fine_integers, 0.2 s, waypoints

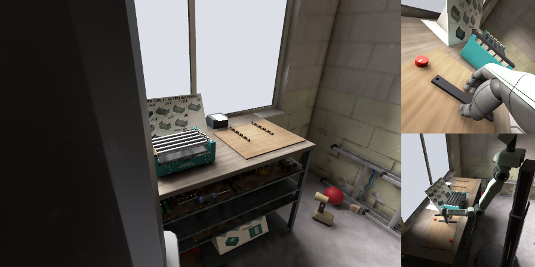R 590 133 28, 0 0 -100, 36 -93 0, 38, tips 19 28 149, 31 85 150, 8 85 150, -14 48 79. Base. Camera -275 -129 633, 88 -16 -44, -18 -98 -1
58969,13269,2768,-30866,-5682,-42,3779,1937,2775,14856,3074,8471,14997,769,8458,14958,-1369,4839,7918,0,0,0

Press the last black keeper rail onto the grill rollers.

58941,13339,2267,-30848,-5698,25,3618,1948,2925,14858,3076,8279,15001,768,8309,14956,-1372,4891,7861,0,0,-1
